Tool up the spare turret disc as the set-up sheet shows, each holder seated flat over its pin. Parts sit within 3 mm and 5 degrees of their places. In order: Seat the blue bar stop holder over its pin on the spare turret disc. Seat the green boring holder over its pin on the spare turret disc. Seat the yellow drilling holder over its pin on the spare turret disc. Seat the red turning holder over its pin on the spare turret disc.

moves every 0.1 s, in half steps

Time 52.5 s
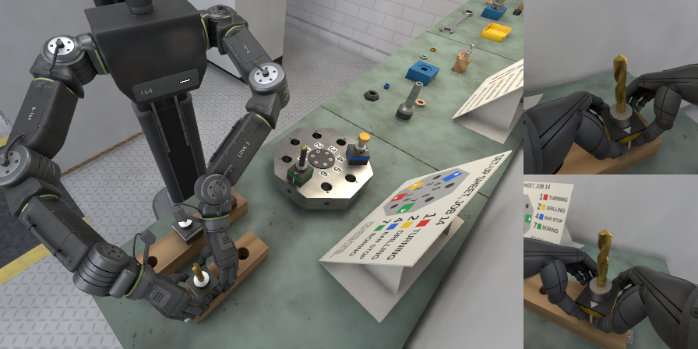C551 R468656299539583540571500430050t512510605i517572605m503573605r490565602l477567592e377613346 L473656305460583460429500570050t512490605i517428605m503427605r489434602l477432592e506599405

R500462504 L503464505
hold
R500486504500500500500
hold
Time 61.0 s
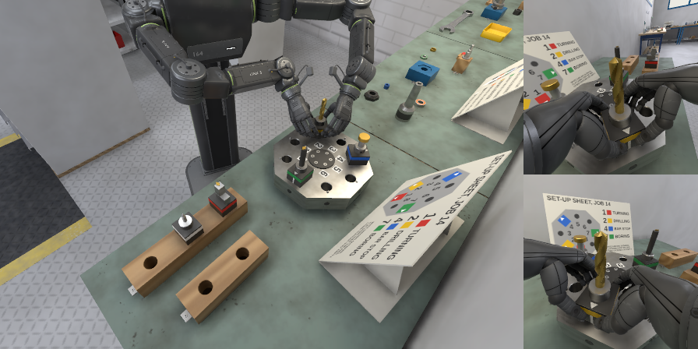C551 R545651427558582500501499400050t512510604i516573605m503573606r490565602l477567592e451605419 L552651427446584498499501600050t512489604i517427605m503427605r490434602l477432592e582595523

R495526503e498538508 L496526502
R495514503 L496514502
hold
L496500502
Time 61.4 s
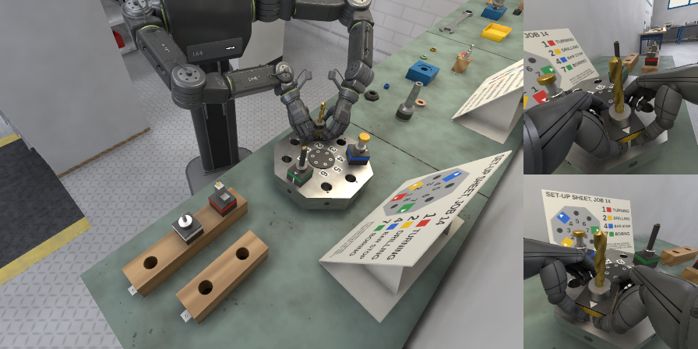C551 R545654427558581500501498400050t513511604i517573605m503573606r490565602l477567592e451610420 L552654427446584498499501600050t512489604i517427605m503427605r490434602l477432592e582596522

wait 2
R498502501t502521496i500486499m500491499 L495502503t501479496i501514499m500508499
R498500501t499500500i499500500m500499500 L495500503t499500500i499500500m500501500
R498498501t500499500i500501500m500501500r500501500l500501500 L496498502t500501500i500499500m500499500r500499500l500499500
R498496501t500499500i500502500m500502500r500502500l500502500 L496496502t500501500i500499500m500499500r500498500l500498500
R498490501t500499500i500502500m500502500r500503500l500503500e504490500 L496490502t500501500i500499500m500498500r500497500l500497500
R495484503t500499500i500502500m500503500r500504500l500504500e502476495 L498484501t500502500i500498500m500498500r500496500l500496500
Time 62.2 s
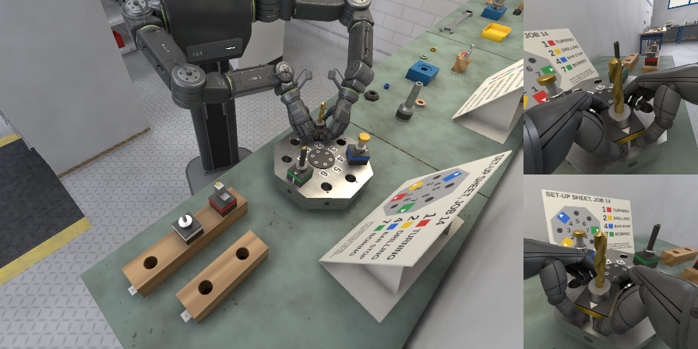C551 R545653427558582500501499400056t513507604i517576605m503576606r490567602l477569592e451610420 L552653427446584498499501600056t512492604i517424605m503424605r489432602l477430592e582596522

R483474502t500491499i500508500m500508500r500510500l500508499e498458488 L505468502t501509499i500491500m500492500r500490500l500491499
R465468498t500486500i500512500m500512500r500515500l500511498e483446477 L517452502t501514500i500489500m500488500r500486500l500490498
R441456486500496500500t500489500i501509500m500509500r500512500l500509498e457438462 L524424503t500511500i500493500m500491500r500488500l500493498
R420452470500492500500t500496500i501503500m500503500r500507500e433424452 L529400503t500505500m501498500l500495498
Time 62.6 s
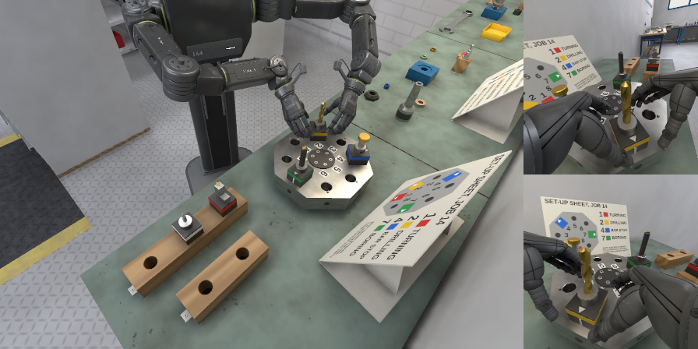C551 R538647426558581500503498400080t513495604i518588605m503587606r490582602l476581590e448601416 L556644428446584498499501600079t512505604i517413605m503413605r489418602l477419590e581594524

R410458446503484501500i500498501m500498500l500503499e402428444 L519382501i501502500m501502500
R409470424503478501500t500501500i500496501m500496500e380448446 L506374499t500499500i501503500m500504500
R412482411501474502500 L480380484501494497500m500503500
R412488404500472500500i500498500 L454398465502488495500i500500499
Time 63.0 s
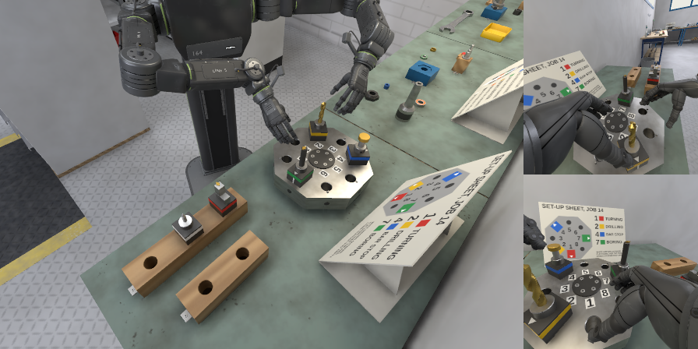C551 R523642413558581508516499401075t513496604i518583606m503583606r490583602l476583589e428591406 L556622426447585497497501600073t512504604i518420607m503417605r489417602l476417588e581589526

R414490403500470500500 L427434444502480492500i500498499
R416492402500470500500 L410470430502476492500i500497498
R416490402500470500500 L399496422502474490500e494472408
R416490402501472502500 L396508420502472490500e486464398
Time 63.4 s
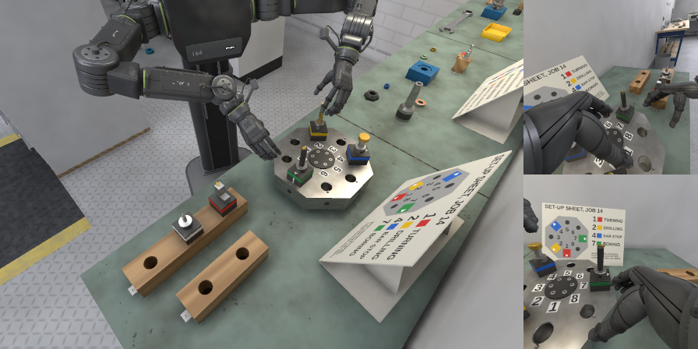C551 R508641395555582519534499406075t513496604i518583606m503583606r490583602l476583588e405589403 L541617413452588492482499598073t512504604i518421607m503417605r489417602l476417588e581585514

R417490404501472502500 L393512419501472488500
R418490406500472500500e440446514 L394512421501472488500
R419490407500472500500e457448514 L397512421502472490500
R422488406497474499500e456490510 L400512424502472490500i500497498
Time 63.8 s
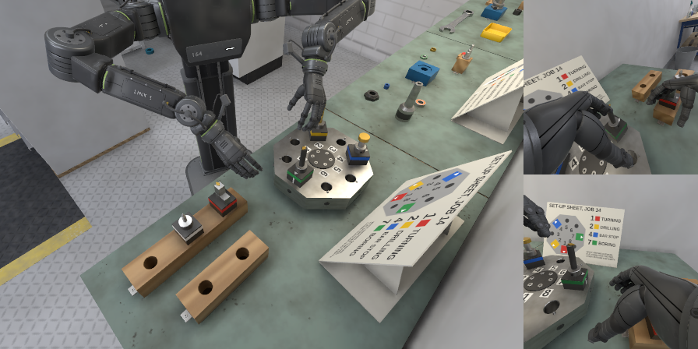C551 R493640379549582529550500414075t513496604i518583606m503583606r490583602l476583588e392581406 L523619398460591486466499594073t512504604i517421607m503417605r489417602l477417588e576578493

R424486405497474499500 L400514424502472490500i500497498
R420488406500472500500 L398514421503472489500i500497498
R421490411500470500500 L395516418504472491500i500496498
R423492416499472498500 L395516418504472491500i500496498
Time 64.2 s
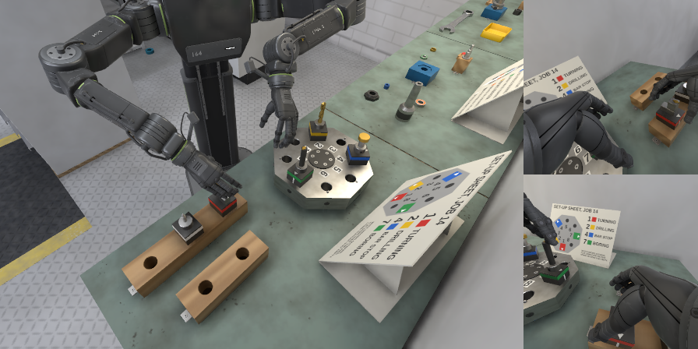C551 R479638361544582537564500423075t513496604i518583606m503583606r490583602l476583588e384590407 L505622383468593483450499587072t512504604i517421607m503417605r489417602l477417588e562574470

R439494433499476498500 L396514420504472491500i500496498
R456494451499482498500 L397514421504472491500e362502399
R475496475 L399514422504472491500e350506410
L403514425504472491500
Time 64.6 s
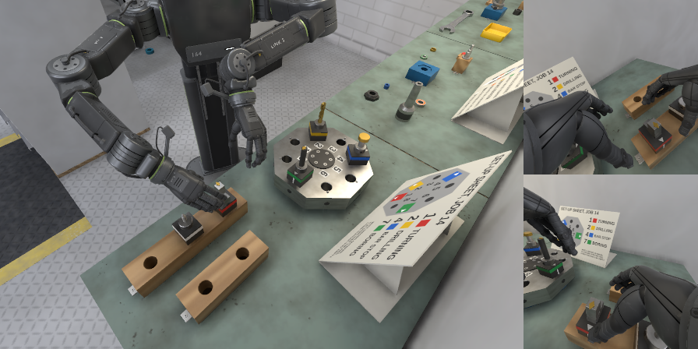C551 R471638353541582541571499430075t513496604i518583606m503583606r490583602l476583588e386596406 L487625368477595481436499577073t512504604i517421607m503417605r489417602l476417588e539574452

L420510439505478493500
L439508458502484495500e396536463
L465506478501490497500e437532479
hold
